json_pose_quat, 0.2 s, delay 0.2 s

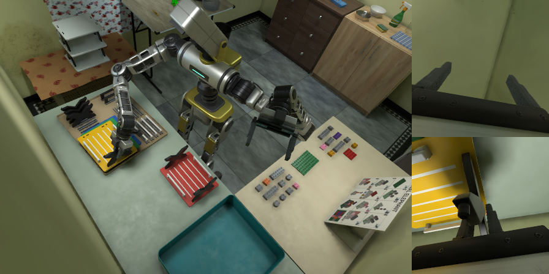R 553 -115 108, 42 -4 -91, 9 100 0, 23. L 392 490 652, 93 34 -17, -34 94 0, 110. Base. Camera 875 558 1268, -51 -30 -81, -64 76 12
{"right": {"position": [0.553, -0.115, 0.108], "rotation": [0.216, 0.043, 0.975, -0.010], "gripper": 0.023}, "left": {"position": [0.392, 0.490, 0.652], "rotation": [0.633, -0.134, 0.754, 0.111], "gripper": 0.110}, "base": [0.000, 0.000, 0.000]}

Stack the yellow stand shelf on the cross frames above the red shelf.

{"right": {"position": [0.552, -0.115, 0.125], "gripper": 0.027}, "left": {"position": [0.393, 0.490, 0.652]}}
